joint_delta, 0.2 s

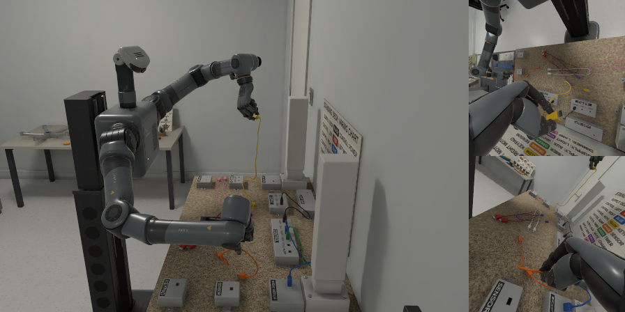R joints 11 56 9 73 -89 99 92, 481 -418 156, 1 3 -100, 20 98 4, 0, tips 16 41 123, 24 49 125, 6 45 64, -14 43 56. L joints 105 71 -77 92 -65 84 92, 539 130 445, 59 24 -77, 43 71 55, 3, tips 18 -32 124, 25 -58 125, 6 -45 63, -14 -43 56. Torso joints 646. Base. Camera 497 -1399 808, -3 94 -34, 100 3 0

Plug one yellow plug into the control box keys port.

R536498474428487500440500t503515494i498484493m500500500r500500500 L488463486499499472589497t502490497i499511496m500500500r500500500
